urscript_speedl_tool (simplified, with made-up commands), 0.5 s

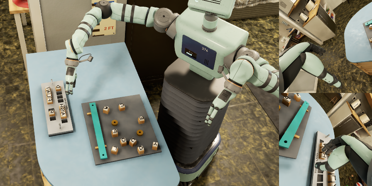R -226 1202 1157, -1 100 0, -19 0 -98, 34, tips 13 16 105, 18 62 105, 4 63 105. L 352 972 842, 0 100 0, 63 0 78, 81, tips 13 10 103, 18 -89 104, 3 -90 105. Base. Camera 1308, 5 72 69, 100 -8 0

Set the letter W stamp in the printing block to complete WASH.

right: speedl(in_tool([0.080, 0.007, -0.001, 0.01, 0.01, -0.72]), a=5)
right: rq_move(146)
right: set_thumb([0.000, 0.000, 0.000])
right: set_index([0.000, 0.000, 0.000])
right: set_middle([0.000, 0.000, 0.000])
left: speedl(in_tool([0.000, 0.000, 0.000, 0.00, 0.00, 0.00]), a=5)
left: rq_move(0)
left: set_thumb([0.000, 0.000, 0.000])
left: set_index([0.000, 0.000, 0.000])
left: set_middle([0.000, 0.000, 0.000])
set_base([0.000, 0.000, 0.000])
